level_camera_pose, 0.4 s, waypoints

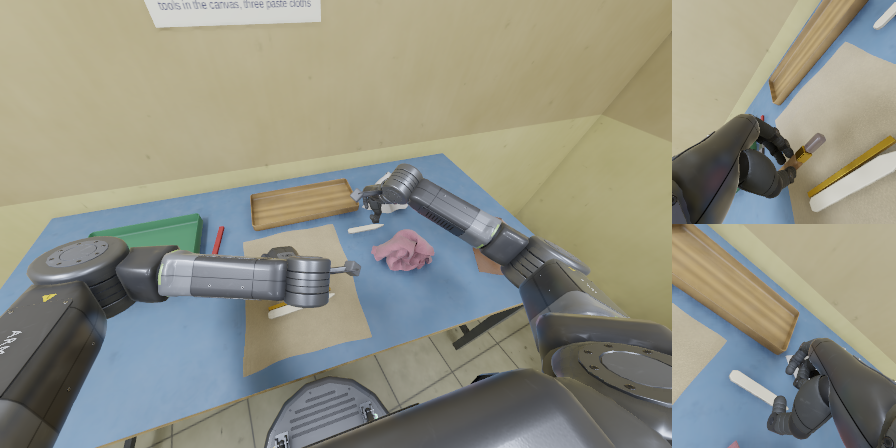R 110 520 512, 0 100 0, -26 0 96, 19, tips 17 23 106, 17 71 108, 7 43 74, -10 40 66, -21 39 59. L -124 501 272, -31 95 -2, 34 9 -94, 9, tips 15 -35 124, 22 -60 125, 6 -58 125, -10 -43 56, -22 -41 51. Base. Camera 600, 1 74 67, 100 -1 0
R528630378500600500474500596019t500500500i500500500m500500500r500500500l500500500 L469625318469595498534509406009t500500500i500500500m500500500r500500500l500500500 B500500500

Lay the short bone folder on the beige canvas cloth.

R527640379500600500475500597019m500500499l500500499 L480634313465593497534510407000t503484494i499512495m500506497
